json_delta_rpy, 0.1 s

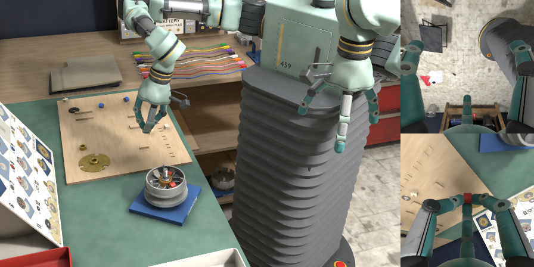R 464 -253 924, 22 -17 -96, 96 -14 24, 6, tips 0 -13 146, 12 8 146, -4 3 145. L 401 272 1133, 0 0 -100, 0 -100 0, 142, tips 0 82 147, 71 -41 147, -71 -41 147. Base. Camera 1159 589 1601, -62 -57 -54, -68 73 2

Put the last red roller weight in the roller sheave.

{"right": {"position": {"x": 15.3, "y": 22.5, "z": -0.1}, "rotation": {"roll": -2.5, "pitch": 0.1, "yaw": 5.4}, "grip": 0.00}, "left": {"position": {"x": 0.0, "y": 0.4, "z": -0.1}}}
